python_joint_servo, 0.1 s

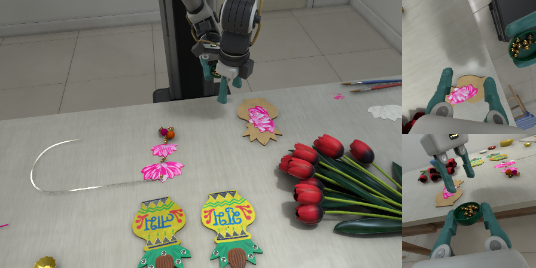R joints -9 81 29 110 18 -91 -27, 458 29 792, 96 3 -29, 4 -100 2, 41. L joints -1 69 23 65 -24 52 -107, 556 41 811, -4 -5 -100, -74 67 0, 57. Torso joints 662. Camera 1174 -99 1311, -69 7 -72, 14 99 -3
right.servo_j([-0.153, 1.420, 0.514, 1.915, 0.314, -1.582, -0.473])
right.gripper.move(0.041)
left.servo_j([-0.016, 1.206, 0.404, 1.137, -0.411, 0.903, -1.861])
left.gripper.move(0.057)
torso.move(0.662)

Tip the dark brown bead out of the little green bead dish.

right.servo_j([-0.072, 1.352, 0.544, 1.971, 0.391, -1.417, -0.519])
right.gripper.move(0.035)
left.servo_j([-0.042, 1.280, 0.416, 1.024, -0.447, 0.943, -1.980])
